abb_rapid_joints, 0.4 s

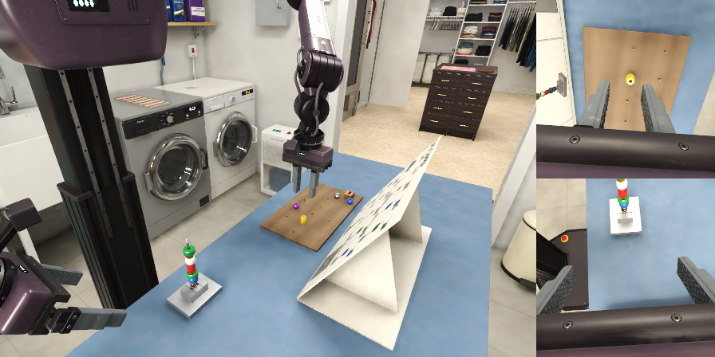R joints -13 51 -4 102 -75 1 4, 326 -223 161, 0 67 -74, 100 0 0, 110. L joints 84 53 -123 103 -54 -11 47, 397 265 134, -1 0 -100, -100 0 1, 34. Torso joints 916. Base. Camera 704 -319 510, -52 72 -47, 81 58 0
T_ROB_R: MoveAbsJ [-13.0,51.3,-4.4,102.5,-75.5,1.0,3.6], vmax, fine, tool0;
T_ROB_R: g_MoveTo 110.0;
T_ROB_L: MoveAbsJ [84.3,53.2,-123.1,103.4,-53.7,-11.1,47.3], vmax, fine, tool0;
T_ROB_L: g_MoveTo 34.0;
Set_torso [916.3];
Set_base [0.0,0.0,0.0];

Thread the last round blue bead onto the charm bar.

T_ROB_R: MoveAbsJ [-13.0,51.3,-4.3,102.6,-75.5,1.1,3.8], vmax, fine, tool0;
T_ROB_L: MoveAbsJ [83.4,59.1,-123.2,93.9,-51.5,-5.6,33.8], vmax, fine, tool0;
Set_torso [915.3];
